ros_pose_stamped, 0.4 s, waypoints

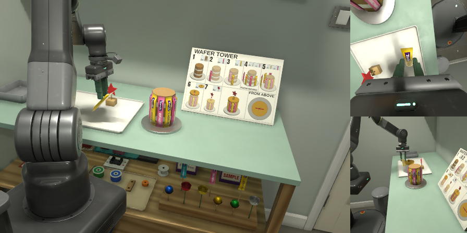R 483 194 126, -3 -12 -99, -100 -5 4, 23. Base. Camera -304 -429 561, 82 33 -46, 41 -91 9
pose: {position: {x: 0.4830, y: 0.1937, z: 0.1258}, orientation: {x: 0.726, y: -0.685, z: 0.030, w: 0.053}}
gripper: {position: 0.0231}
base: {forward: 0.0000, left: 0.0000, turn_left: 0.000}

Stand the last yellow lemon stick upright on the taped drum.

pose: {position: {x: 0.5585, y: 0.1180, z: 0.1285}, orientation: {x: 0.686, y: -0.669, z: 0.199, w: 0.204}}
gripper: {position: 0.0184}
